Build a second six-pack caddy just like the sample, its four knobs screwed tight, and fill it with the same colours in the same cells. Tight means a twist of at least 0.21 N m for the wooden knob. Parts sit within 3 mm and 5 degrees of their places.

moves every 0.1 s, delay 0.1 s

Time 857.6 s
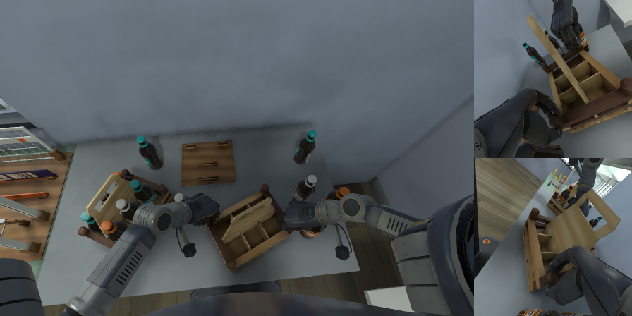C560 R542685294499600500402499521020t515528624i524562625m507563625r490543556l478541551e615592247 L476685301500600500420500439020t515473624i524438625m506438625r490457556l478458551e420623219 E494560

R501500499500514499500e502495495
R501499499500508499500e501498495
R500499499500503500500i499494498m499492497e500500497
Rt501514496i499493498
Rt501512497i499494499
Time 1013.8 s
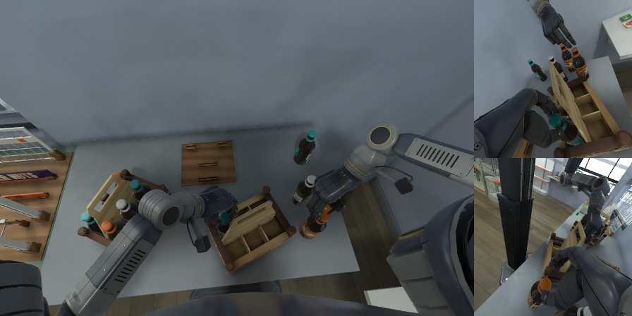C560 R562656298508595470404499473048t515515624i524578625m506578625r490541566l479539559e621572269 L490665297511599492421503439024t516476625i523437626m507437625r490457556l478458551e419624224 E494560

Lt499512499i500487500m500486500r500502505l500501504
Lt499507500r500501504l500501503
Lt500502500m500494500r500503504l501501505
Lt500498500r500502504l500500503
Li500499500l500500503
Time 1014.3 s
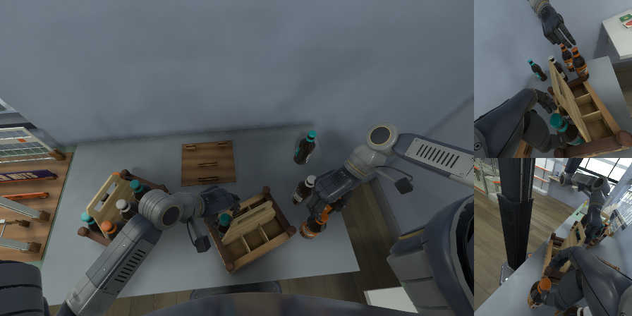C560 R562656298508595470404499473048t515515624i524578625m506578625r490541566l479539559e621572269 L490665297511599492421503439047t515486625i523423626m507423625r490460561l478460556e419624224 E494560

Lr500500502
Lr500500502
Ll501500501
Lr500499502l501501502
L499495499l500501501
L499486499l500501501
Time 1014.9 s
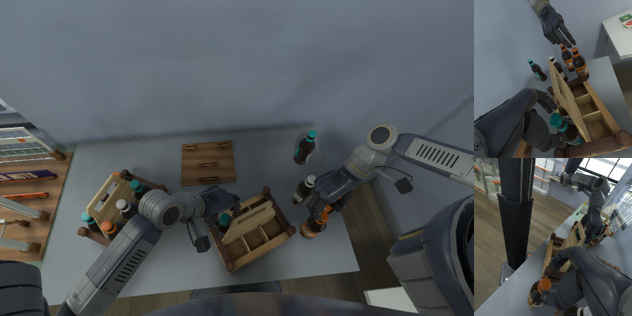C560 R562656298508595470404499473048t515515624i524578625m506578625r490541566l479539559e621572269 L490665297511599492421503439046t515484624i524423626m507423625r490460566l479460559e419624224 E494560

L499479500
L499476500
L495477501
L489483504
L481489507499500500500
